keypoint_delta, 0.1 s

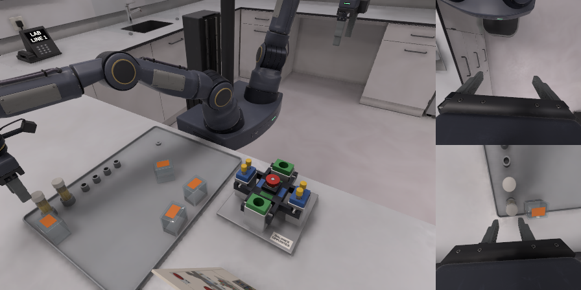R -491 453 406, 0 100 0, 83 0 -56, 42. L 410 245 877, 0 100 0, 63 0 78, 110. Base. Camera 1471, -2 62 78, 100 2 0

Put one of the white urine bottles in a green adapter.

R505502503500500500500500500 L500500500 B500500500
